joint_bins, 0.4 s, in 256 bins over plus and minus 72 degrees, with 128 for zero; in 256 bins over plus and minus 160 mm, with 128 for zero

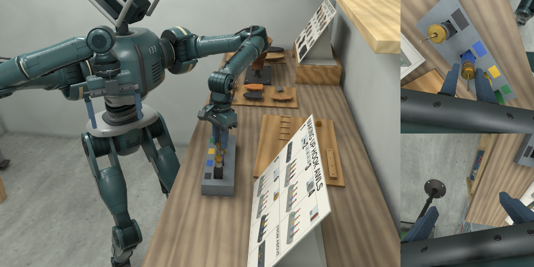R joints 115 50 -86 107 -74 104 -106, 428 -217 1115, 14 0 -99, 26 97 4, 110. L joints 106 30 -107 98 103 -79 156, 460 105 942, 0 0 -100, -100 -1 0, 29. Torso joints 356. Base. Camera 1298 -543 1565, -72 49 -48, 57 82 -2

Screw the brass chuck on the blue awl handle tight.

128 128 128 128 128 128 128 255 128 128 129 128 128 127 126 29 128 128 128 128
